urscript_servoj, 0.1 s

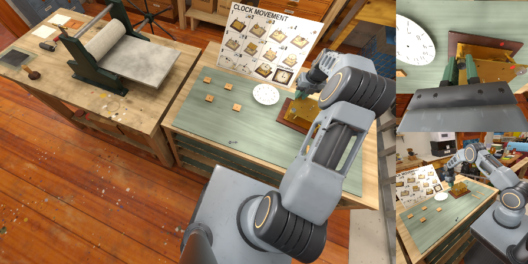R joints 4 55 67 0 58 164, 639 -45 100, 0 0 -100, 20 -98 0, 18. Torso joints 522. Base. Camera -3 191 729, 40 17 -90, 39 -92 0
servoj([0.0768, 0.9611, 1.1720, -0.0041, 1.0095, 2.8652])
rq_move(205)
set_torso([0.522])
set_base([0.000, 0.000, 0.0000])

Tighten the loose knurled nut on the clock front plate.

servoj([0.0766, 0.9602, 1.1740, -0.0045, 1.0069, 2.4381])
rq_move(164)
set_base([0.000, 0.000, -0.0002])
